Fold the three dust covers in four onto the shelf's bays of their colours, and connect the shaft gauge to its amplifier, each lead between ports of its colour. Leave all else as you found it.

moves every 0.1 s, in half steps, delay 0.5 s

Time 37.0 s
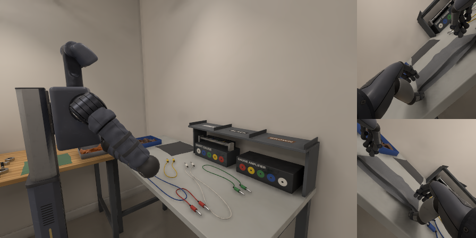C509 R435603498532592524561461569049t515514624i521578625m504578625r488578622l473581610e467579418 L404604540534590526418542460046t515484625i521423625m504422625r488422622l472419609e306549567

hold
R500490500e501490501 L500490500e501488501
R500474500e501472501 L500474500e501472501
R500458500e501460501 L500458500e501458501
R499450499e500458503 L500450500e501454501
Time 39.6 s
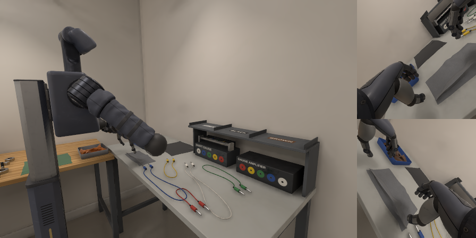C509 R435588505514598517538479590059t515509624i521584625m504584625r488585622l472587609e478553418 L405589548527594521416534458050t515486625i521421625m504421625r488420622l472418609e306525571

R499508525491468505500 L512492535494500508500
R496510525494466502500 L512492538492500509500
R494512527496466501500 L511492536492500509500
R493514525497466500500 L514492533492500509500
R494516524496466498500 L514490533492500509500
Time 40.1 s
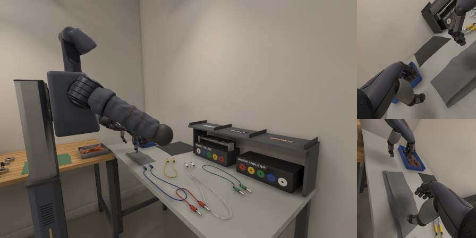C509 R434589512504599511511489599059t515509624i521584625m504584625r488585622l472587609e484544422 L407587557522596517414527456050t515486625i521421625m504421625r488420622l472418609e307521573

R495518521496468498500e506466537 L514490533492500509500
R495518521497470500500 L515490535494500508500
R492520518497470500500 L516490536494500508500
R492522515497472500500 L515490535494500508500
R494520514497474500500 L515488532494500508500
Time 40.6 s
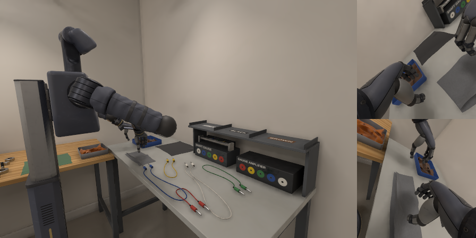C509 R433593518500600506483494598059t515509624i521584625m504584625r488585622l472587609e486538428 L410586565514598511412517455050t515486625i521421625m504421625r488420622l472418609e308518574

R495520512497474500500 L514488528494500508500
R495518512497476500500 L513488526495500507500
R497516511497480500500 L511490525497500505500
R498508507499488499500 L508494515497500503500
hold
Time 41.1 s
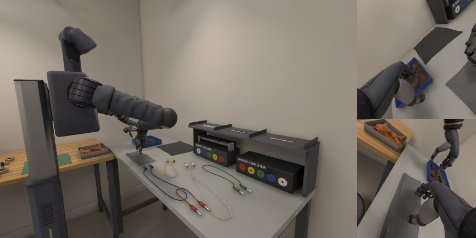C509 R431598523500600502456498590059t515509624i521584625m504584625r488585622l472587609e487530437 L414583574506600504411507454050t515486625i521421625m504421625r488420622l472418609e311518576

hold
hold
hold
R500506500
R500512500
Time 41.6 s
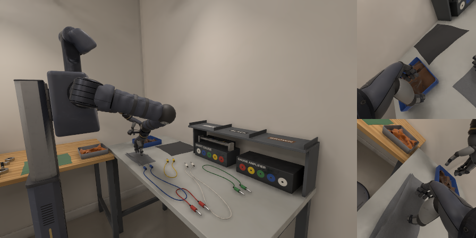C509 R430602526500600500439500579059t515509624i521584625m504584625r488585622l472587609e485527444 L417581581500600500411500454050t515486625i521421625m504421625r488420622l472418609e315519577

R499514501
R499514501
R500516500
R500518500
R500514500
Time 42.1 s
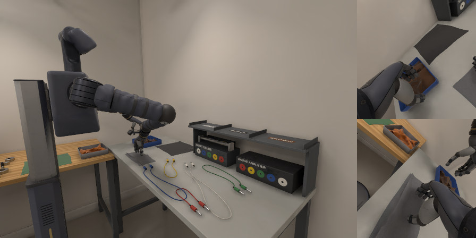C509 R430603526500600500440500580059t515509624i521584625m504584625r488585622l472587609e485528444 L417581581500600500411500454050t515486625i521421625m504421625r488420622l472418609e315519577

R499510499
R499506499
hold
R501504499
hold
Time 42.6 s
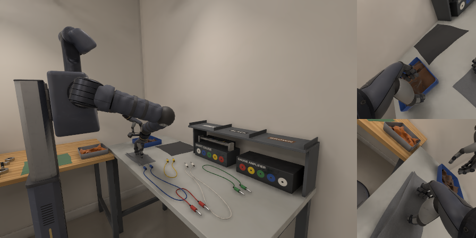C509 R430607526500600500440500580059t515509624i521584625m504584625r488585622l472587609e484531445 L417581580500600500411500454050t515486625i521421625m504421625r488420622l472418609e315519577

hold
Rt500509500i500491500m500492500r500492500l500491500
Rt500513500i500488500m500488500r500488500l500487500
Ri500488500m500488500r500488500l500488500
Rt501511500i500490500m500490500r500490500
Rt501509500i500495500m500496500r500495500l500495500
Rt501503500i500495500m500496500r500496500
Rt500504500
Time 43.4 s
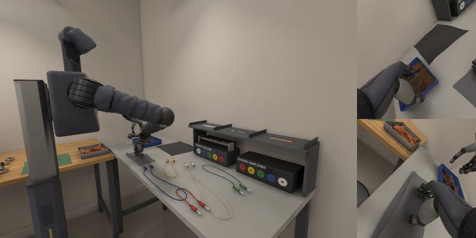C509 R430608526500600501439500580052t515512624i521580625m504580625r488580622l472581609e484531445 L416581580500600500411500454050t515486625i521421625m504421625r488420622l472418609e315519577

Rt500504499r500494500l500494500
Rt501509498i500495499m500498500l500494500
Rt501510498i500494499m500497500r500495500l500495500
Rm500497499
Rt500503500m500498500r500498500l500498500
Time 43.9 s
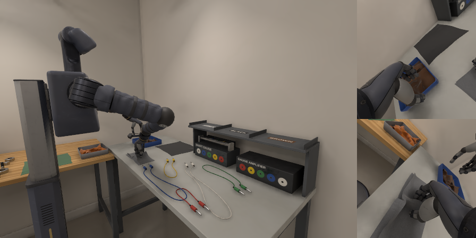C509 R430608526500600500439500580029t515524625i521568626m504568625r488568622l472570609e484531445 L416581580500600500411500454050t515486625i521421625m504421625r488420622l472418609e315519577

Rt500499500r500498500l500497500
Rr500498500
Rt500498500r500498500l501498500
Rt500498501
Rt500503500i500498500m500499500
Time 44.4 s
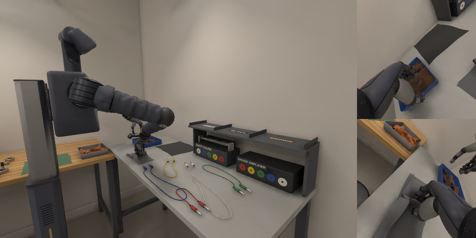C509 R429608526500600500439500580014t516534623i521563625m504564624r488561622l472564609e483531445 L416581580500600500411500454050t515486625i521421625m504421625r488420622l472418609e315519577

Rt501511497i500494498m500497499
Rt501518494i500490497m500495498r500499500l500499500
Rm500495499
Rr500498500l500499500
Rt501509497i499493498m500497499l500498500
Rm500497499r500498500
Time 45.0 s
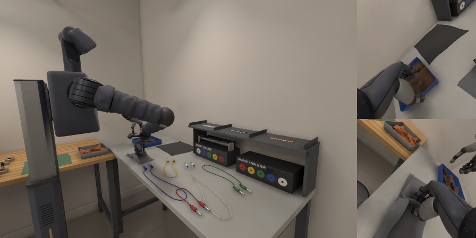C509 R429608526500600500439500580010t516535623i521560624m504562624r488559622l473560609e483531445 L416581580500600500411500454050t515486625i521421625m504421625r488420622l472418609e315519577

Rt501510497i500492498m500496499r500498500l500498500
Rl500498500
Ri500491497m500496499r500498500
R501496499t501511496m500495499r500498500l500498500
R501486499i499490497
R501476499t501512495r500498500
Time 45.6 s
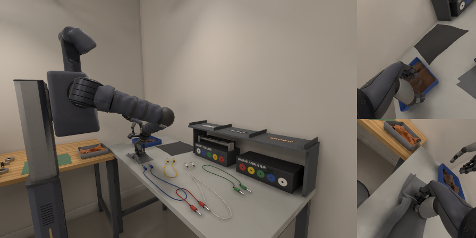C509 R430608526500600500440500580000t516542621i521557624m504558624r488555622l473557609e483531445 L417581580500600500411500454050t515486625i521421625m504421625r488420622l472418609e315519577

R499470499i499490497m501495498l500499500
R499466499t502513495i499490496r500498500l500498500e508478500
R500462500e510472502
R503462500i499489496
R501460499m500495498
R501460499
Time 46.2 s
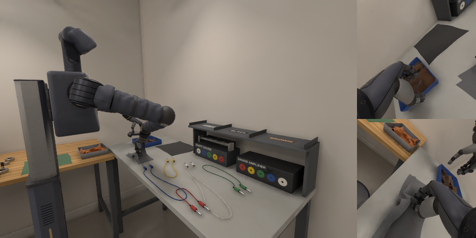C509 R430604526500600500440500580000t516542622i521556625m504556624r487553622l472555609e485529444 L417581580500600500411500454050t515486625i521421625m504421625r488420622l472418609e315519577

R500458500t502514494
R500460500m500495498
R501460501
R504460502
R506462500r500499500
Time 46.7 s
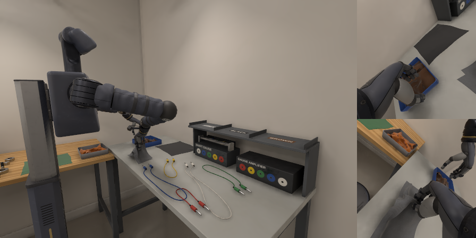C509 R430593526500600500440500580000t516542622i520556625m504556624r487552622l472553609e487522444 L417581580500600500411500454050t515486625i521421625m504421625r488420622l472418609e315519577

R506464500e506474498
R507464499e506472498
R507464499 L500500500
R506466500
R507468502
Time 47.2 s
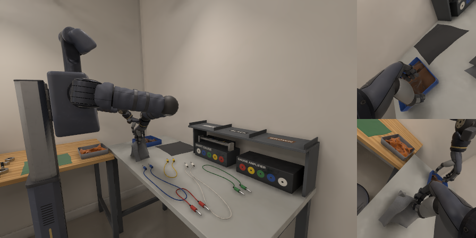C509 R431583526500600500440500580000t516542622i520556625m504556625r487551622l472553609e489517443 L417581581500600500411500454050t515486625i521421625m504421625r488420622l472418609e315519577

R508472500
R507480499
R504492499
hold
hold
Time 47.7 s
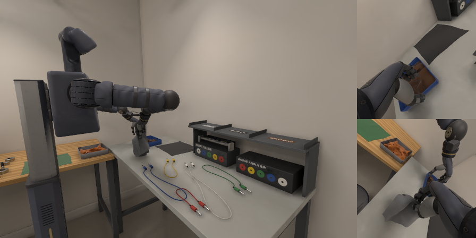C509 R433573526500600500439500580000t516542622i520556625m504556625r487551622l472553609e490511442 L417581581500600500411500454050t515486625i521421625m504421625r488420622l472418609e315519577

hold
hold
hold
hold
hold
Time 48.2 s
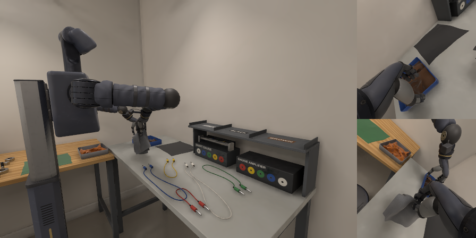C509 R434571526500600500440500580000t516542622i520556625m504556625r487551622l472553609e490509441 L417581581500600500411500454050t515486625i521421625m504421625r488420622l472418609e315519577

hold
hold
hold
hold
hold
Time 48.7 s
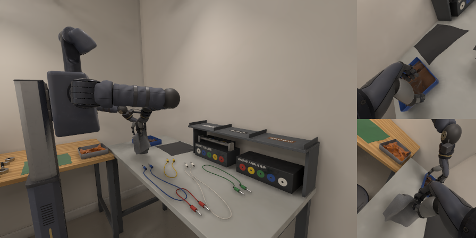C509 R434571526500600500440500580000t516542622i520556625m504556625r487551622l472553609e490509441 L417581581500600500411500454050t515486625i521421625m504421625r488420622l472418609e315519577

R509484498501506501500
R519470497504512502500
R526460496504516502500
R527458495504516502500
R530458495504516502500
R533458495504518502500e509476471
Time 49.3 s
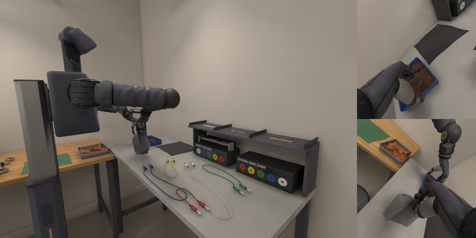C509 R434570526500600500441500581000t515542622i520556625m504556625r487551622l472553609e491509441 L417581581500600500411500454050t515486625i521421625m504421625r488420622l472418609e315519577

R536458495504518502500e510472469
R537458494505518503500
R539458492505520503500
R540458494505522503500
R540458494504522502500
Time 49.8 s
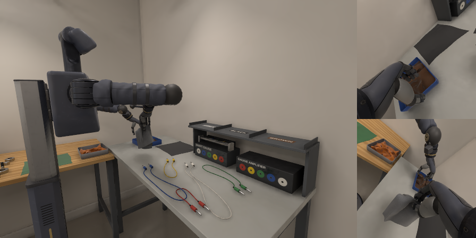C509 R442559525499600505454495589000t515542622i520556625m504556625r487551622l472553609e493504433 L417581581500600500411500454050t515486625i521421625m504421625r488420622l472418609e315519577

R543456494504522502500
R546456494507522502500
R546458491507522502500
R549462489508522500500
R550462487510522499500e501484459
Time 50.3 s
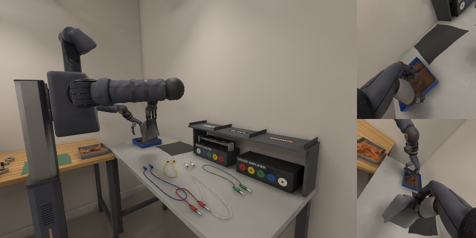C509 R452548524498599510472490595000t515542622i520556625m504556625r487551622l472553609e495498424 L417581580500600500411500454050t515486625i521421625m504421625r488420622l472418609e315519577

R552462486511522498500e500482457
R553460488510522496500
R559458488510524496500
R563460490510524499500
R563462487510524499500
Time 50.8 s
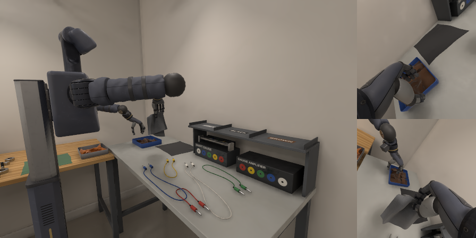C509 R465537522499598518492482598000t515542622i520556625m504556625r487551622l472553609e496495414 L417581581500600500411500454050t515486625i521421625m504421625r488420622l472418609e315519577

R563462484511524498500
R562466485511522498500
R562472488511522498500
R563476490510524496500
R564482491510524496500
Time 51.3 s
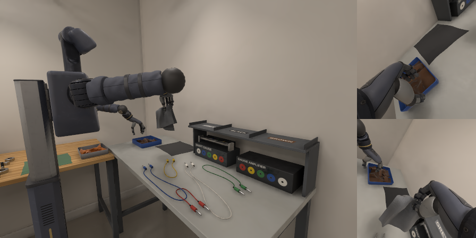C509 R481526519506596526513473595000t515542622i520556625m504556625r487551622l472553609e495492405 L417581581500600500411500454050t515486625i521421625m504421625r488420622l472418609e315519577

R563486495511524498500
R562492498511524498500e499502496
R564498502510522496500
R563500505510520494500
R565500507510520494500
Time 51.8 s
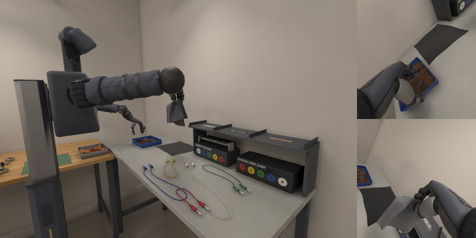C509 R499518516515593534532463587000t515542622i520556625m504556625r487551622l472553609e495493399 L417581581500600500411500454050t515486625i521421625m504421625r488420622l472418609e315519577

R566502505509520492500
R563502508509518492500
R562502512507518493500
R560498513507518493500
R560498513509518492500e503508521
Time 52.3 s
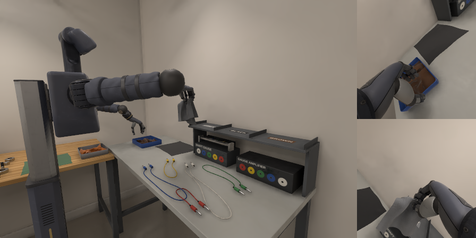C509 R516517517525589539547454575000t515542622i520556625m504555625r487551622l472553609e495495399 L417581581500600500411500454050t515486625i521421625m504421625r488420622l472418609e315519577

R559498515509516492500
R556498515507516493500
R551500519507514493500
R548502521506512495500
R547508523504510496500
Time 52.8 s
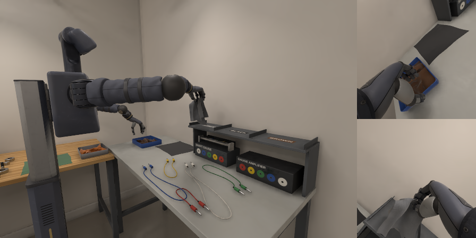C509 R534517520537584540555445563000t515543622i520556625m504555625r487551622l472553609e496499404 L417581581500600500411500454050t515486625i521421625m504421625r488420622l472418609e315519577

R544508522504510496500
R541510522504508496500
R538512522502506496500e498504537
R536512522502506496500e497502535
R531510520503506497500
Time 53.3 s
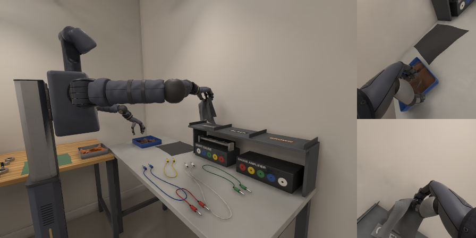C509 R548518525546579540559439553000t515543622i520556625m504555625r487551622l472553609e496502413 L417581581500600500411500454050t515486625i521421625m504421625r488420622l472418609e315519577

R519508512503504497500
hold
hold
hold
hold
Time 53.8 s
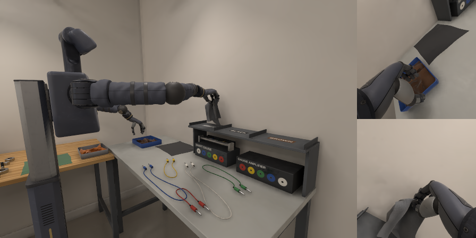C509 R558521531550577539561436548000t515543622i520556625m504555624r487551622l472553609e495504423 L417581581500600500411500454050t515486625i521421625m504421625r488420622l472418609e315520577

hold
hold
hold
hold
hold
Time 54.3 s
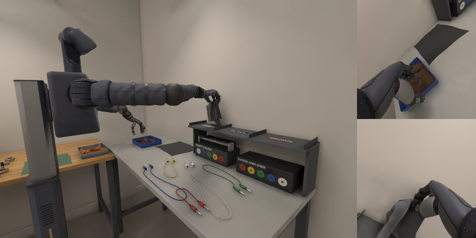C509 R559521531552576539561435547000t515543622i520556625m504555624r487551622l472553609e495505424 L417581580500600500411500454050t515486625i521421625m504421625r488420622l472418609e315520577

hold
hold
R489488494499498501500 L497498505
R477474486497496505500 L495498510
R468466483497494505500 L494496511
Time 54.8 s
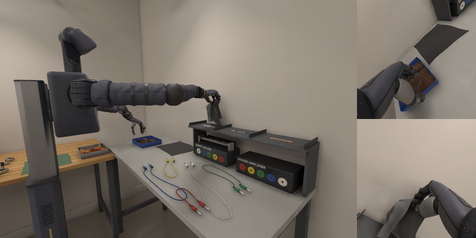C509 R559521531552576539561435547000t515543622i520556625m504555624r487551622l472553609e495505424 L417581580500600500411500454050t515486625i521421625m504421625r488420622l472418609e315520577

R465468485496494504500 L494496511
R464470487496494504500 L494496511
R461476486495492507500 L494496514
R460484485495490507500 L495496515
R458492483494490505500e500480473 L495496512
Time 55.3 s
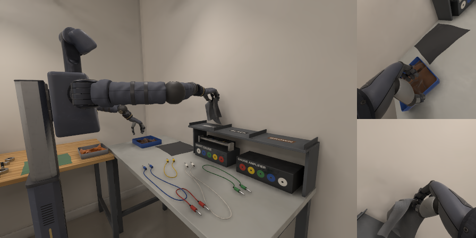C509 R555517529549578539561438549000t515543622i520556625m504555624r487551622l472553609e496502420 L416580582500600500411500454050t515486625i521421625m504421625r488420622l472418609e314519577

R456496483494488505500 L495494512
R453496486493484507500 L491494514
R448498490491482505500 L491496514
R447498494491482505500 L491496516
R441502497493480507500 L491494516
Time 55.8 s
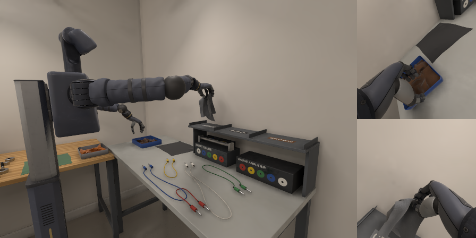C509 R545512525542582539560443556000t515543622i520556625m504555624r487551622l472553609e496497413 L414579586500600500411500454050t515486625i521421625m504421625r488420622l472418609e313517577

R438502496493480507500 L492494515
R436500498491480505500 L494494514
R435498499491480505500e498484491 L492494515
R433500500491480505500e498482494 L492494518
R435502502490480506500 L493496517
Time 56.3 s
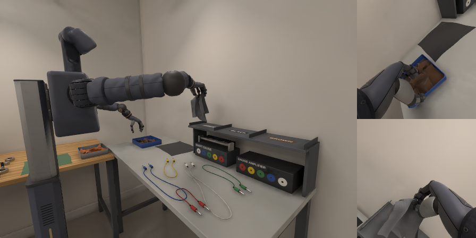C509 R530512523532587539552450569000t515543622i520556625m504555624r487551622l472553609e496494407 L412578590500600500411500454050t515486625i521421625m504421625r488420622l472418609e311514576

R433504503491480508500 L492496515
R433506503491480508500 L492494515
R433506503491478505500 L494494514
R433504503493478504500 L495494512
R436506503494480502500 L495496510
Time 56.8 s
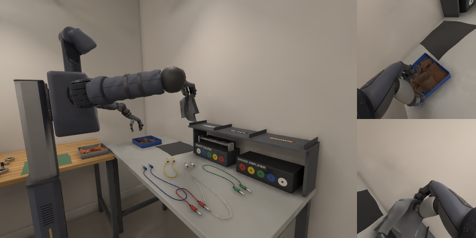C509 R512512522521591536540458581000t515543622i520556625m504555624r487551622l472553609e495491405 L410577594500600500411500454050t515486625i521421625m504421625r488420622l472418609e309512576

R437508505496480501500 L495496510
R439514506497478503500e500494508 L495496510
R439518509497478503500e501500513 L495496510
R439520509497480500500e500502518 L495496510
R437524510497480500500 L495496510
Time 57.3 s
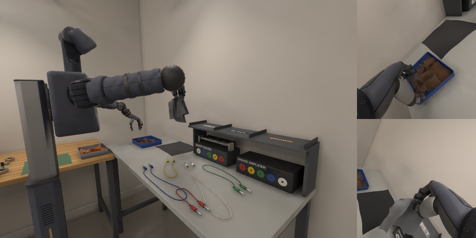C509 R496513523511594533527465590000t515543622i520556625m504555624r487551622l472553609e495490406 L409576597500600500411500454050t515486625i521421625m504421625r488420622l472418609e309511575

R438524512497480500500 L497496511
R440526513497478500500 L497496511
R440530516499478501500 L497498511
R438534518499480501500 L495498510
R440532516497480500500 L495498507
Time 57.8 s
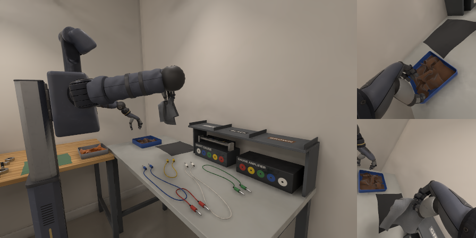C509 R477519525504595531508469595000t515543622i520556625m504555624r487551622l472553609e495490410 L407574600500600500411500454050t515486625i521421625m504421625r488420622l472418609e308510575

R441532515497480500500 L495498507
R440532513499480501500 L497498508
R440534516499480501500e495508539 L495496510
R444534518497482500500e493508544 L495496510
R448532520497482500500e492510545 L495498510
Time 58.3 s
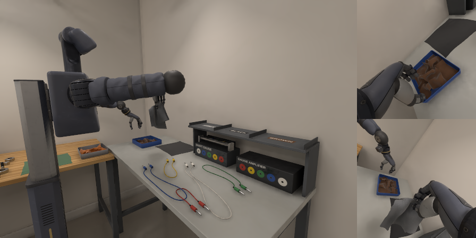C509 R460527530498596529489471595000t515543622i520556625m504555624r487551622l472553609e496494419 L406574603500600500411500454050t515486625i521421625m504421625r488420622l472418609e307510575

R449534518497482500500e492518542 L497500508
R451534517499482501500e491522541 L498500507
R454530517501482501500e491518535 L495498507
R455528516501484501500e491520535 L494498508
R455526516504486502500e488520535 L494498508
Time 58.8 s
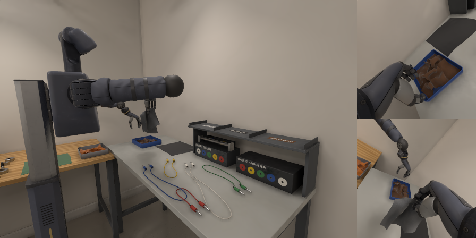C509 R445536534493596526472473592000t515543622i520556625m504555624r487551622l472553609e494497429 L405573605500600500411500454050t515486625i521421625m504421625r488420622l472418609e307509575

R456526517504486502500e488526532 L498500507
R458530516504486502500e488528529 L500500506
R459528515505488503500e489524526 L500500506
R464530513504488502500 L497502505
R466530516503488503500 L495500507
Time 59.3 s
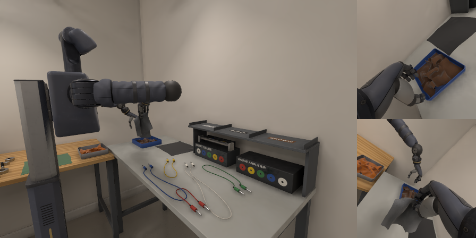C509 R432544539488596525459472587000t515543622i520556625m504555624r487551622l472553609e492502439 L404573608500600500411500454050t515486625i521421625m504421625r488420622l472418609e306509575

R465528518503488503500 L497498508
R466526516504490502500 L497500508
R467524514504490502500 L498500507
R471522512504492502500 L497500505
R483514507501494501500
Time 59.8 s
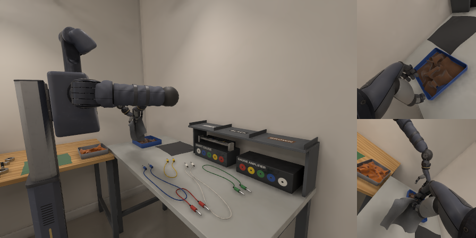C509 R421552543483595526449469580000t515543622i521556625m504555624r487551622l472553609e488509447 L403573609500600500411500454050t515486625i521421625m504421625r488420622l472418609e307509575

hold
hold
hold
hold
hold
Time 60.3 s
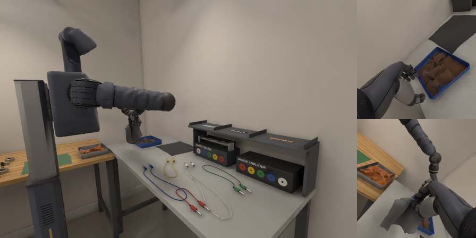C509 R413558547479594527443466575000t515543622i521556625m504555624r487551622l472553609e485514453 L402573611500600500411500454050t515486625i521421625m504421625r488420622l472418609e307509575

hold
hold
L500500500
hold
hold
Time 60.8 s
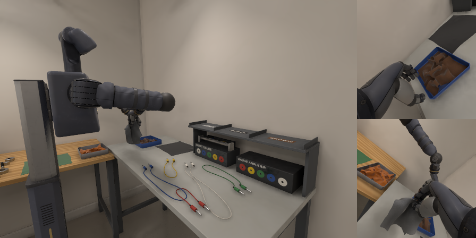C509 R413558547479594527443466575000t515543622i521556625m504555624r487551622l472553609e485514453 L402573611500600500411500454050t515486625i521421625m504421625r488420622l472418609e306509575

hold
R501514499504500502500
R501526499508500506500
R502534496511500509500
R503534497511500509500
R504534499512500508500
R506534500512500508500e500530482
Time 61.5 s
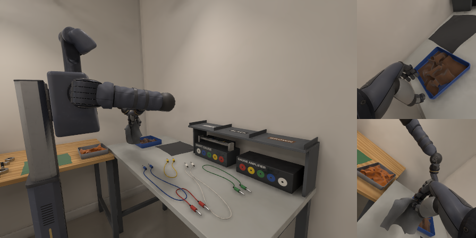C509 R413558547479594527443466575000t515543622i521556625m504555624r487551622l472553609e485515452 L402573611500600500411500454050t515486625i521421625m504421625r488420622l472418609e307509575

R503534500512500511500e497530484
R504534502512500511500e494536484
R509534498509500508500l500499500
R510530494507500505500
R515528487
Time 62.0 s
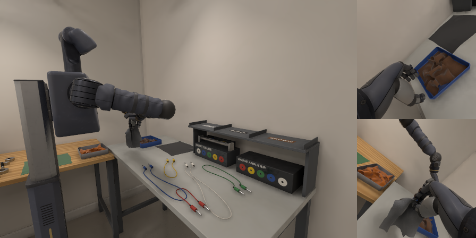C509 R414567547472589537446454570000t515543622i521556625m504555624r487551622l472553609e485525447 L402573611500600500411500454050t515486625i521421625m504421625r488420622l472418609e307509575

R520528480503500500500
R524528473503500500500
R523526472503500503500
R524526473
R524528476
